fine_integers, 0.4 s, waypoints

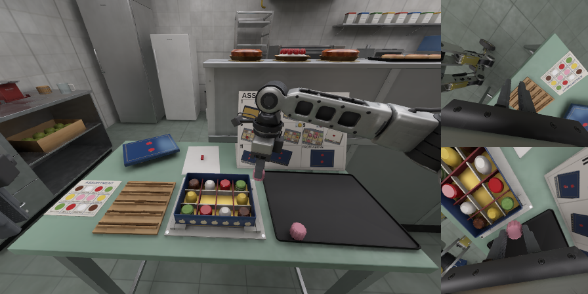R 463 -158 968, 0 -1 -100, 88 -47 0, 33. L 308 310 1031, 0 0 -100, 94 34 0, 16. Base. Camera 129 -9 1268, 84 -9 -54, -10 -99 0
46315,-15836,96813,26916,16131,-79,3331,30771,31032,103099,17982,25715,-19,1591,0,0,0

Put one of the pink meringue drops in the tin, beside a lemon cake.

44510,-606,95698,26946,16154,-33,3146,30786,31046,103184,17975,25708,-21,1591,-13,-8,1
